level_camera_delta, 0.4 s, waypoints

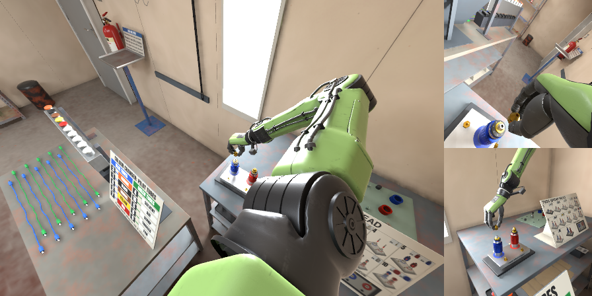R 68 655 520, 1 100 5, -84 -2 55, 14, tips 15 31 125, 23 63 125, 6 58 126, -10 42 60. Base. Head -52 50. Camera 1692, 0 77 64, 100 0 0

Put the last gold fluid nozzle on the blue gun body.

R501515499500500500486t500506499i500500500m500496498r500500500 B500500500
